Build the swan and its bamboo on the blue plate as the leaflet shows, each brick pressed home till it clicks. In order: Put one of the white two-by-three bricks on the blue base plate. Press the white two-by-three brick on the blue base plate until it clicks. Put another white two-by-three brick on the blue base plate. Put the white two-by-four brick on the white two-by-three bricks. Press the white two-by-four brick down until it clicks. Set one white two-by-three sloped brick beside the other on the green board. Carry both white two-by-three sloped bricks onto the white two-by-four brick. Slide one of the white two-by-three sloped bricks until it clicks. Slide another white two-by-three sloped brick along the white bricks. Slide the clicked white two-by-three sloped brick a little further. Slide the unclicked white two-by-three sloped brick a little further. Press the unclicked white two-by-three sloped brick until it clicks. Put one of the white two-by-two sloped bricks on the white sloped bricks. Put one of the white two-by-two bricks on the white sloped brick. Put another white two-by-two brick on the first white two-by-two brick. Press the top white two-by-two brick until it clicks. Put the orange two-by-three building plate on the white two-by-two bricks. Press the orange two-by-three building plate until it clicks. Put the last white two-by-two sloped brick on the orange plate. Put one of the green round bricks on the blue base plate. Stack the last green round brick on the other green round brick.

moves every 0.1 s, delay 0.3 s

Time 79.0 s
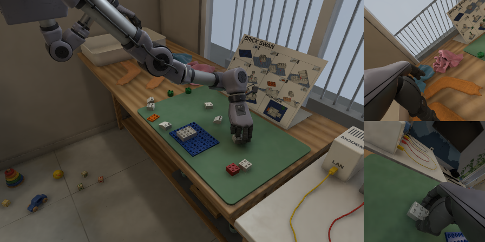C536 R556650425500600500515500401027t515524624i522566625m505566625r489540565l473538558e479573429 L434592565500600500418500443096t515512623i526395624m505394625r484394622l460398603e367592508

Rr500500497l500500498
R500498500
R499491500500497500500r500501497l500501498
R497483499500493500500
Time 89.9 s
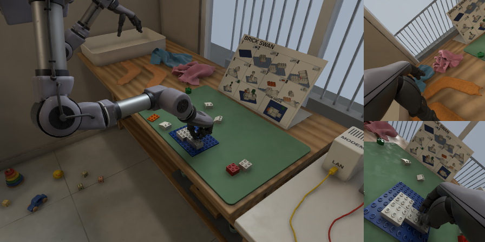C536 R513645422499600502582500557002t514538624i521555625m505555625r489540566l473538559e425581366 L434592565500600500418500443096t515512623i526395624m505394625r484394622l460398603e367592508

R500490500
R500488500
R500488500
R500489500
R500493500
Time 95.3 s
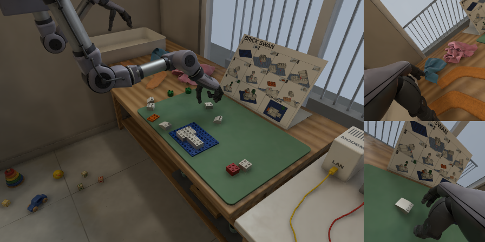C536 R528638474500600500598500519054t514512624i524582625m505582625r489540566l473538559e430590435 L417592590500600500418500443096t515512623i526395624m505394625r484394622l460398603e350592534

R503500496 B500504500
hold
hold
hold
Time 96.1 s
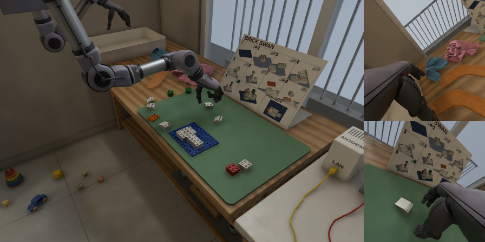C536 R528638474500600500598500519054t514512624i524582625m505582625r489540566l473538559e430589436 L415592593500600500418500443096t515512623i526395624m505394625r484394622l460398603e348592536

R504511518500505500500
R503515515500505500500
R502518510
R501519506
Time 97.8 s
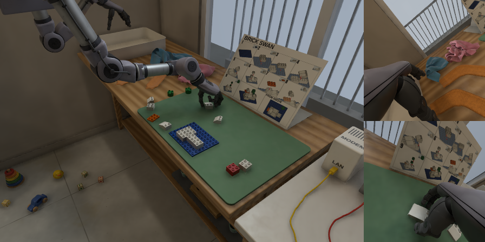C536 R531650485500600500599500511043t515518624i523577625m505576625r489540566l473538559e434588449 L415592593500600500418500443096t515512623i526395624m505394625r484394622l460398603e348592536

Rt500504500i499495500m500495500
Rt500504500i499494500m500495500
Rt500504500i499494500m500495500
Rt499500500i499494500m500495500
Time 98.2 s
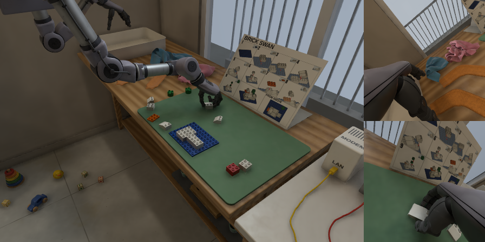C536 R531650485500600500599500511033t515522625i523570626m505570625r489540566l473538559e434588449 L415592593500600500418500443096t515512623i526395624m505394625r484394622l460398603e348592536

Rt500505499i500498499m500498499
Rt501512497i500496498m500496498r500501498l500500498
Rt502520495i500494498m500494497r500500497
Ri499492498m500493497l500500497
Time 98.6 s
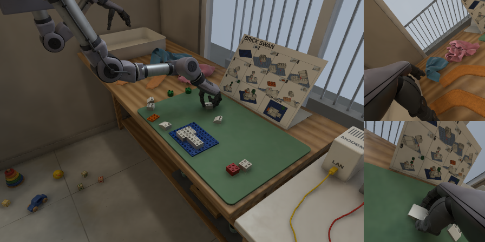C536 R531650485500600500599500511029t515522625i522566626m505566626r489540566l473538559e434587449 L415592593500600500418500443096t515512623i526395624m505394625r484394622l460398603e348592536

Ri499491498m500492497r500500497
Rm500491497r500500497l500500498
Rl500500498
Rr500500497l500500498
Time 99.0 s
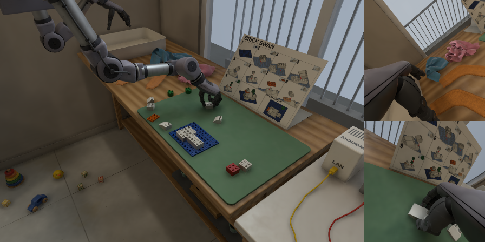C536 R531650485500600500599500511027t515525624i522567625m505567625r489540563l473538557e434588449 L415592593500600500418500443096t515512623i526395624m505394625r484394622l460398603e348592536

R499495500
R497487498500498500500m500492497r500501497l500501498
R492483494500495500500
R486484489500491500500
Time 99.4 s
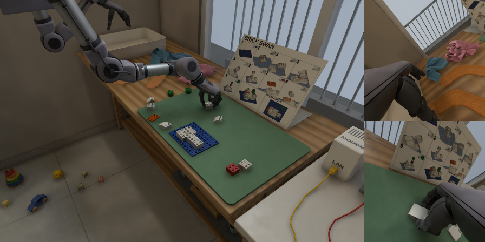C536 R531649485500600500599500511026t515525624i522567625m505566625r489540559l473538554e434588449 L415592593500600500418500443096t515512623i526395624m505394625r484394622l460398603e348592536

R479487484500487500500r500501498l500501498
R471490478500484500500
R465493473500482500500
R463497471500481500500
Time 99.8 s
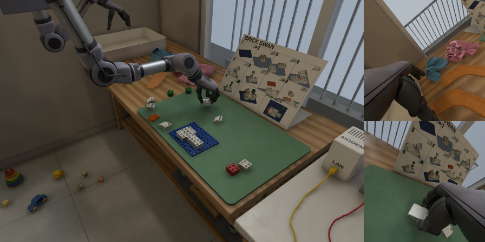C536 R525643481500600500597500523026t515525624i522567625m505566625r488541557l473539553e427590441 L415592593500600500418500443096t515512623i526395624m505394625r484394622l460398603e348592536

R462501469500482501500
R462505469501483501500
R464508471501484501500
R468511475500485501500
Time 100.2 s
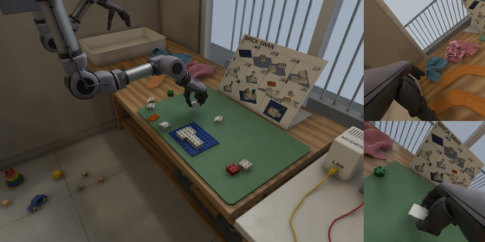C536 R510641469501600499588500547026t515525624i522567625m505566625r488542556l472539551e416590421 L415592593500600500418500443096t515512623i526395624m505394625r484394622l460398603e348592536

R477512482500489501500
R485514489
R492512494
R496507498
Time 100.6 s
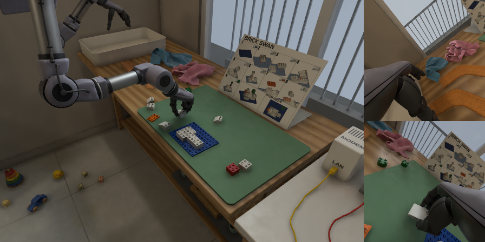C536 R496645459500600499576500565026t515525624i522567625m505566625r488542556l472539551e408586404 L415592593500600500418500443096t515512623i526395624m505394625r484394622l460398603e348592536

hold
hold
R501500500
hold
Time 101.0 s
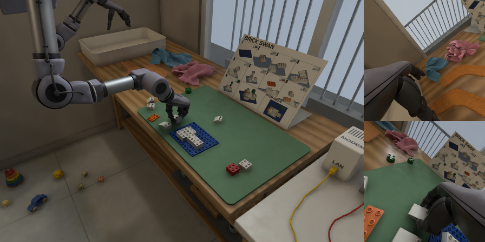C536 R494648457500600500576500565026t515525624i522567625m505566625r488542556l472539551e406585403 L415592593500600500418500443096t515512623i526395624m505394625r484394622l460398603e348592536

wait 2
R500501500
R499503500
R499504499
R499505499501500499500
R499504499
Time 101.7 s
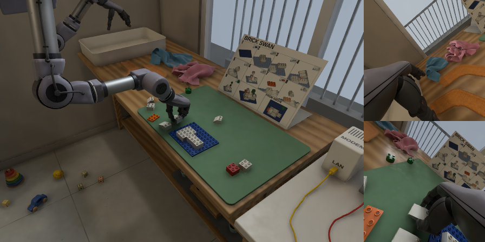C536 R494649457500600500576500565026t515525624i522567625m505566625r488542556l472539551e406585403 L415592593500600500418500443096t515512623i526395624m505394625r484394622l460398603e348592536

R499503499
hold
hold
Rt501513497i499493498m500494498r500501500l500501500
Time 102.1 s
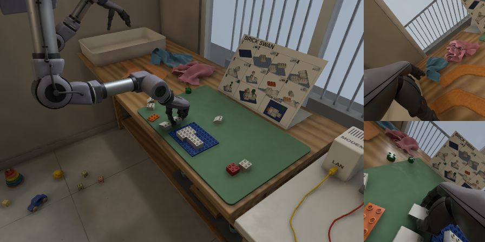C536 R494650457501600501576499565026t515525624i522566625m505566625r488542556l472539551e406585403 L415592593500600500418500443096t515512623i526395624m505394625r484394622l460398603e348592536

Rt500504499i500498499m500498499
Rt500499500i500501500m500501500r500499500l500499500
Rr500499500l500499500
Rt500499500i500501500m500501500
Rt500499500i500501500m500501500
Rt500497500i500503500m500503500
Rt500496500i500504500m500504500
Rt500498500m500504500r500500502l500500501
Rr500499505l500499504
Rt500501500i500501500r500499505l500499505
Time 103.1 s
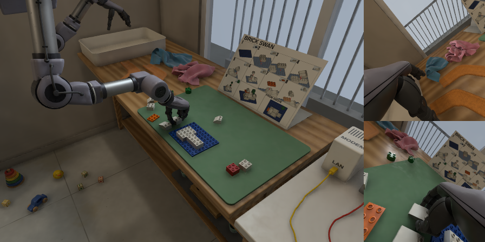C536 R494651457501600501576499565035t515521624i523571625m505571625r488542556l473539551e406585403 L415592593500600500418500443096t515512623i526395624m505394625r484394622l460398603e348592536

Rr500499506l500499505
Rr500499505l500499504
R500497500r500500504l500500503
R500494500r500500503l500500502
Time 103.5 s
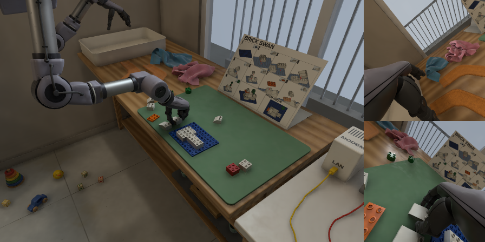C536 R494651457501600501576499565037t515521624i523573625m505573625r489541561l473538556e406585403 L415592593500600500418500443096t515512623i526395624m505394625r484394622l460398603e348592536

R500490500
R500489500
R500492500
hold
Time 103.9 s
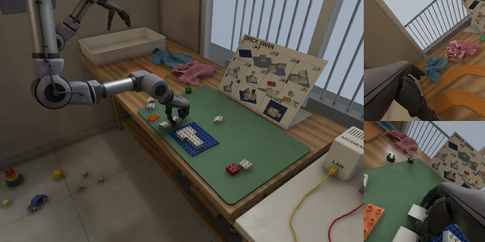C536 R494648457501600501576499565037t515521624i523573625m505573625r489540566l473538559e406585402 L415592593500600500418500443096t515512623i526395624m505394625r484394622l460398603e348592536

hold
hold
R500497500t500496500i500503500m500503500
R500494500t500493500i501507500m500507500
R499494499t500490500i501510500m500510500
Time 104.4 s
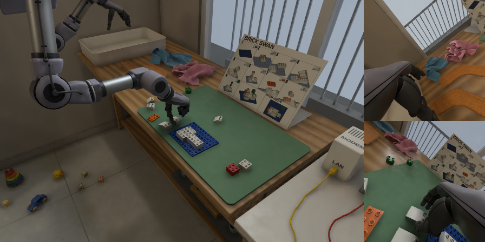C536 R494646457501600501576499565037t515521624i523573625m505573625r489540566l473538559e406584401 L415592593500600500418500443096t515512623i526395624m505394625r484394622l460398603e348592536

R498495498t500489500i501511500m500511500
R496498496t500488500i501511500m500511500
R494499495t500488500i501511500m500511500
R493500494t500488500i501511500m500511500
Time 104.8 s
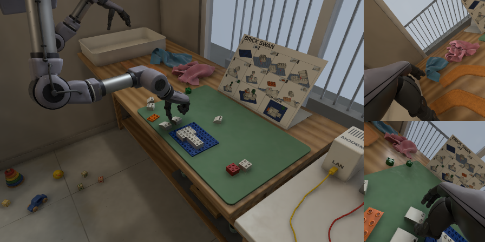C536 R493644456501600501576499565056t515512624i524583626m505583625r489540566l473538559e406584399 L415592593500600500418500443096t515512623i526395624m505394625r484394622l460398603e348592536

R492500493t500489500i501511500m500511500
R493500493t500489499i501510500m500511500
R495500495t500491499i501507499m500510500
R497500497i500504499
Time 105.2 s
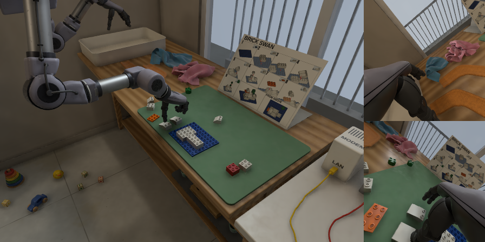C536 R491644454501600501576499565082t515498624i525595626m505595626r489540566l473538559e404582397 L415592593500600500418500443096t515512623i526395624m505394625r484394622l460398603e348592536

R498500498
Ri500503499
hold
hold
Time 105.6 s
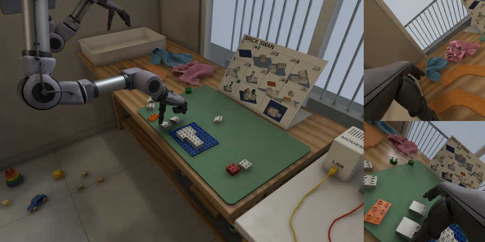C536 R489644452501600501576499565096t515488623i526604625m505606626r489540566l473538559e403580394 L415592593500600500418500443096t515512623i526395624m505394625r484394622l460398603e348592536

R499504500
R499508500499500501500
R499512501
R499513501
R499512501500501500500
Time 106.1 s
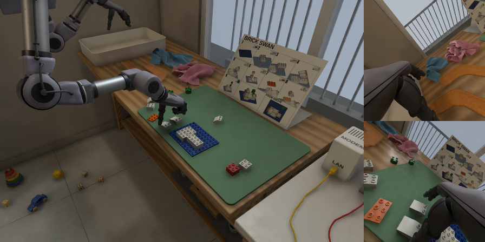C536 R488645452500600500576500565096t515488623i526605624m505606626r489540566l473538559e402581395 L415592593500600500418500443096t515512623i526395624m505394625r484394622l460398603e348592536

R500509500
R501505500
hold
hold
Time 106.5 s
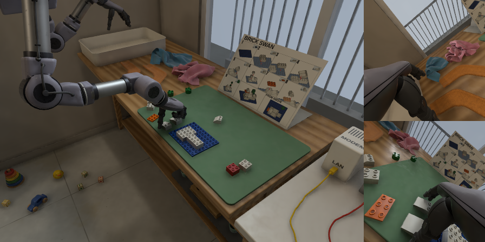C536 R488650452500600500576500565096t515488623i526605624m505606626r489540566l473538559e402583398 L415592593500600500418500443096t515512623i526395624m505394625r484394622l460398603e348592536

hold
R498500499t500508502i500497501m500496500
R496500497t500512502i499493501m500493500
R495500496t500514501i499490501m500490500
R496500496t500510500i499490500m500489500
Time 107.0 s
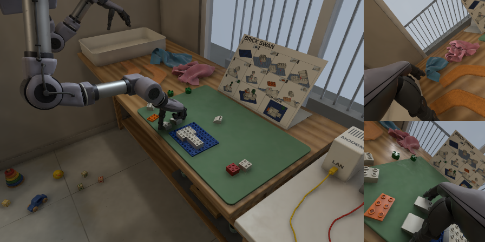C536 R488651452500600500576500565096t515489623i526605625m505606626r489540566l473538559e401583398 L415592593500600500418500443096t515512623i526395624m505394625r484394622l460398603e348592536

R497500497t500502500i499491500m500490500
R498500497t500502500i500496500m500496500
Rt500502500i500501500m500501500
Rt500508500i500500501m500499500r500500499
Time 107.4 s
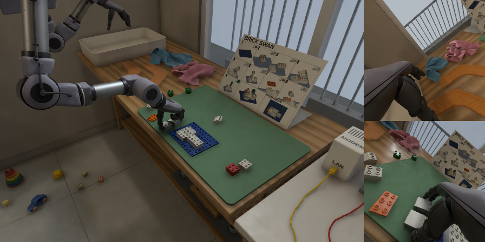C536 R486651451500600500576500565075t515503625i525592626m505593626r489540566l473538559e400581396 L415592593500600500418500443096t515512623i526395624m505394625r484394622l460398603e348592536

Rt500500499i500499500r500499500
Rt500501500i500499500m500499500r500499500
Rt500507500i500496500m500495500r500500499l500500499
Rt500499500i500499499m500499499r500501500l500500501
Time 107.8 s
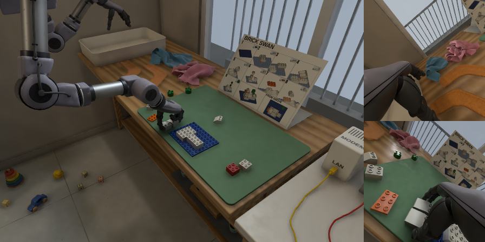C536 R486651450500600500576500565069t515507625i525591626m505591626r489540566l473538559e400581395 L415592593500600500418500443096t515512623i526395624m505394625r484394622l460398603e348592536

Rm500499500
Rm500501500r500500501l500500501
Rt500497500
R499500500t500495500i500504500m500504500
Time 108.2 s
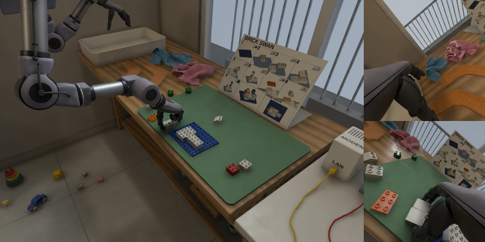C536 R486651450500600500576500565067t515507624i524589625m505589625r489540566l473538560e400581396 L415592593500600500418500443096t515512623i526395624m505394625r484394622l460398603e348592536

Rt500494500i501505500m500505500
Rm500505500
hold
hold
R500499500
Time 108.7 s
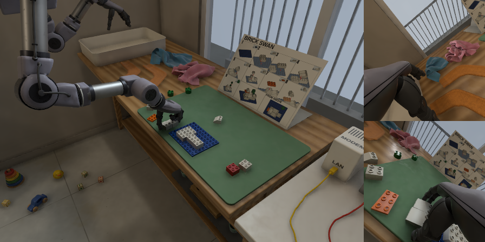C536 R486651450500600500576500565078t515501624i525593625m505593625r489540566l473538560e400581396 L415592593500600500418500443096t515512623i526395624m505394625r484394622l460398603e348592536

R500496500500499500500
R501493500
R502488500500499500500
R504486501500499500500
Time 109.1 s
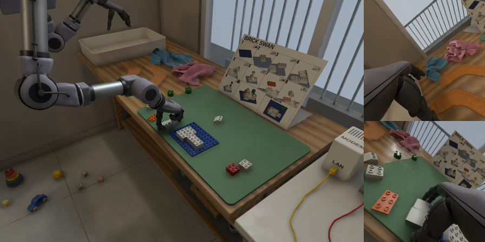C536 R486650450500600500576500565080t515499624i525594625m505595625r489540566l473538560e400581395 L415592593500600500418500443096t515512623i526395624m505394625r484394622l460398603e348592536

R510489503
R516493504
R522496506
R525499506
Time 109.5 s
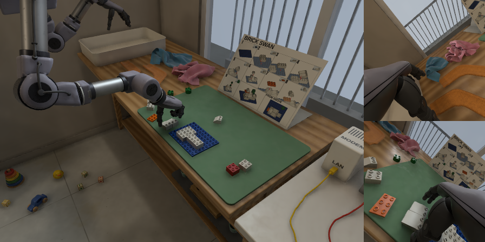C536 R488645451500600500575500566080t515499624i525594625m505595625r489540566l473538560e403580393 L415592593500600500418500443096t515512623i526395624m505394625r484394622l460398603e348592536

R526500507
R524500506
R518500504
R512501503
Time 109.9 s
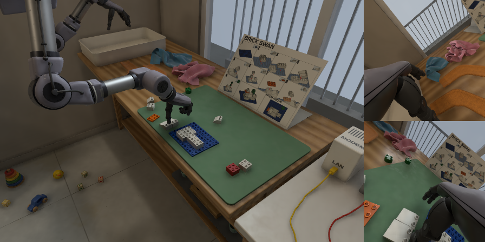C536 R498644453500600500575500566080t515499624i525594625m505595625r489540566l473538560e411582397 L415592593500600500418500443096t515512623i526395624m505394625r484394622l460398603e348592536

R505507502
R501512501
R499513500
R500511499
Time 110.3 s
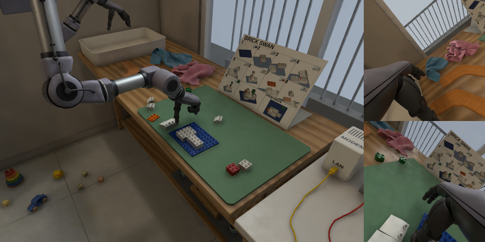C536 R504645455500600500575500566080t515499624i525594625m505595625r489540566l473538560e416584400 L415592593500600500418500443096t515512623i526395624m505394625r484394622l460398603e348592536

R500506499
R500502500
hold
hold
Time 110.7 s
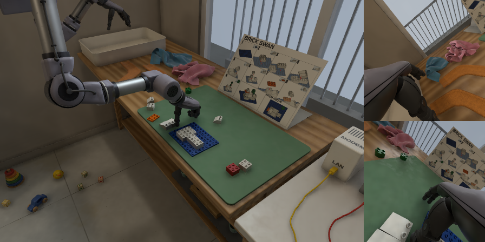C536 R504650454500600500575500566080t515499624i525594625m505595625r489540566l473538560e416585402 L415592593500600500418500443096t515512623i526395624m505394625r484394622l460398603e348592536

hold
R500500501
R501500503
R501500503
R500500503
R499500502
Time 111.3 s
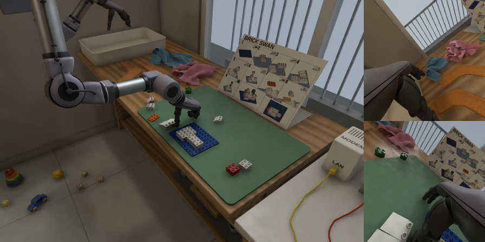C536 R504650455500600500575500566080t515499624i525594625m505595625r489540566l473538560e416585403 L415592593500600500418500443096t515512623i526395624m505394625r484394622l460398603e348592536

hold
R499499501
hold
hold
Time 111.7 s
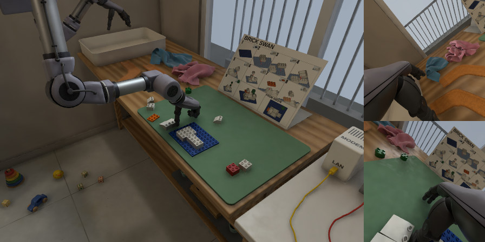C536 R504650456500600500575500566080t515499624i525594625m505595625r489540566l473538560e415585404 L415592593500600500418500443096t515512623i526395624m505394625r484394622l460398603e348592536

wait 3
R500500501
hold
R499500501
hold
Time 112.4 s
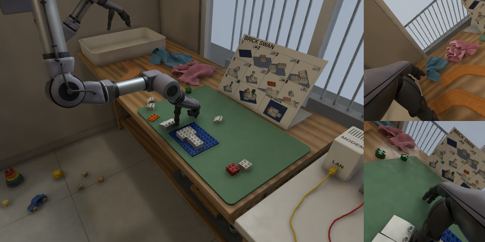C536 R503650456500600500575500566080t515499624i525594625m505595625r489540566l473538560e415585404 L415592593500600500418500443096t515512623i526395624m505394625r484394622l460398603e348592536

hold
hold
R500500501
hold
hold
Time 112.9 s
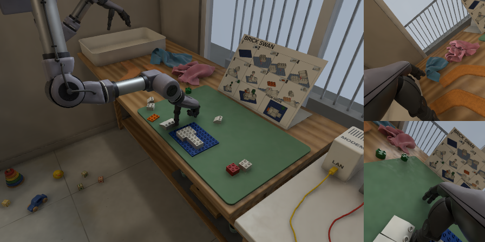C536 R503650456500600500575500566080t515499624i525594625m505595625r489540566l473538560e415586404 L415592593500600500418500443096t515512623i526395624m505394625r484394622l460398603e348592536

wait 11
R499500501
hold
hold
hold
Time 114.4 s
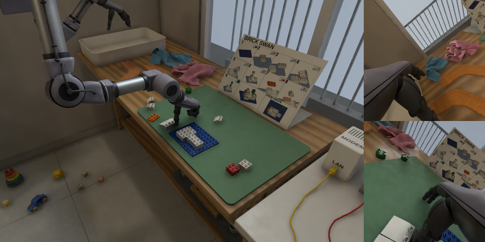C536 R503650457500600500575500566080t515499624i525594625m505595625r489540566l473538560e415586404 L415592593500600500418500443096t515512623i526395624m505394625r484394622l460398603e348592536

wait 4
R501498499
R502494498501500500500
R501488497
R498485497
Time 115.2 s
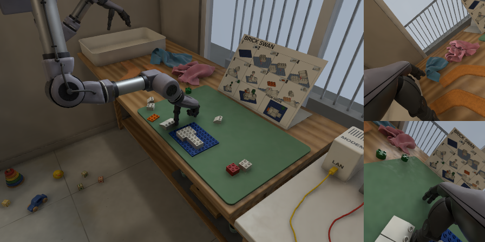C536 R503650457500600500575500566080t515499624i525594625m505595625r489540566l473538560e415586404 L415592593500600500418500443096t515512623i526395624m505394625r484394622l460398603e348592536

R494489498
R491494497
R486497495
R481499493
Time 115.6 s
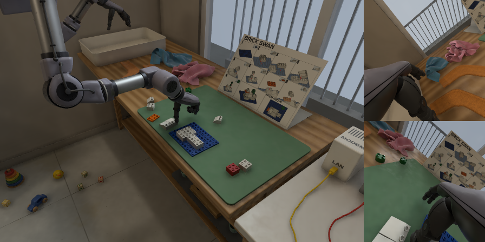C536 R503645456500600501575499566080t515499624i525594625m505595625r489540566l473538560e415584401 L415592593500600500418500443096t515512623i526395624m505394625r484394622l460398603e348592536

R477500492
R475500492
R477500493
R482500495
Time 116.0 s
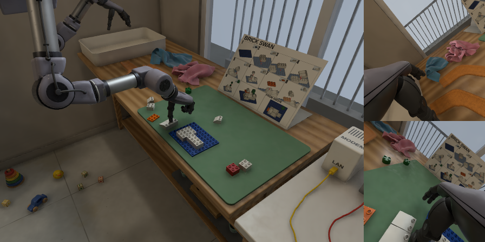C536 R495644453500600501575499566080t515499624i525594625m505595625r489540566l473538560e408582395 L415592593500600500418500443096t515512623i526395624m505394625r484394622l460398603e348592536

R489503497
R495507498
R498512499
R500514501
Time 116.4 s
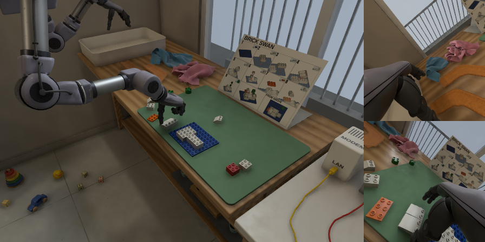C536 R487644451500600501575499566080t515499624i525594625m505595625r489540566l473538560e402579392 L415592593500600500418500443096t515512623i526395624m505394625r484394622l460398603e348592536

R500513501
R500509500
hold
R500501500
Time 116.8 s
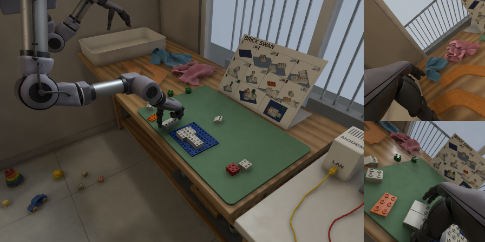C536 R486649451500600501575500566080t515499624i525594625m505595625r489540566l473538560e401581395 L415592593500600500418500443096t515512623i526395624m505394625r484394622l460398603e348592536

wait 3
Rt500504500i499495500m500497500
Rt500505500i499493500m500495500
Rt500505500
Rt500505500i499493500m500495500
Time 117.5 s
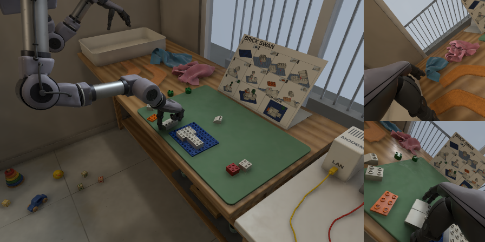C536 R486650451500600501575500566080t515499624i525594625m505595625r489540566l473538560e401581395 L415592593500600500418500443096t515512623i526395624m505394625r484394622l460398603e348592536

Rt500505500i499494500m500495500
Rt500505500i499494500m500495500
Rt500505500i499494500m500495500
Rt501500500i500499500m500495500
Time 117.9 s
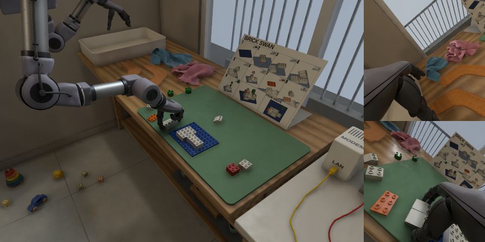C536 R486650451500600501575500566067t515505624i524585625m505589625r489540566l473538560e401581395 L415592593500600500418500443096t515512623i526395624m505394625r484394622l460398603e348592536

Rt500499500m500495500
Rm500495500
Rt500504500i500498500m500499499
Rt500515500i500494500m500496499r500500498l500500498
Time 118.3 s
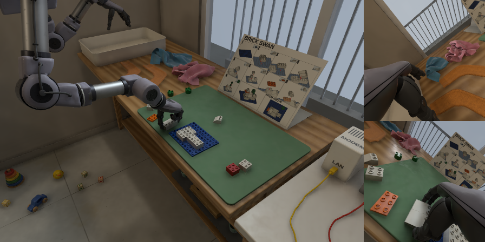C536 R486650451500600501575500566061t515506624i524582625m505583625r489540566l473538560e401581395 L415592593500600500418500443096t515512623i526395624m505394625r484394622l460398603e348592536

Rt501526498i499489499m500491498r500500497l500500497
Rt502532495i499485498m500486497r500500497
Rt502530495r500500497l500500498
Rt503530495i499484498m500485497r500500497l500500498
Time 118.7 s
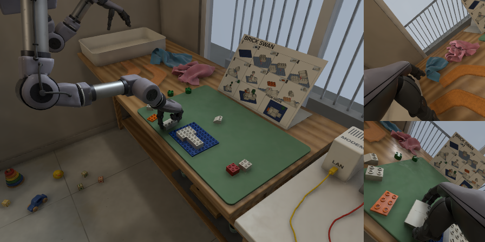C536 R486650451500600501575500566058t515508624i524582625m505582625r489540564l473538558e401581395 L415592593500600500418500443096t515512623i526395624m505394625r484394622l460398603e348592536

Rm500484497r500500497l500500498
Rr500500497l500500498
Rr500501497l500500498
Rr500501497l500501498
Rl500501498
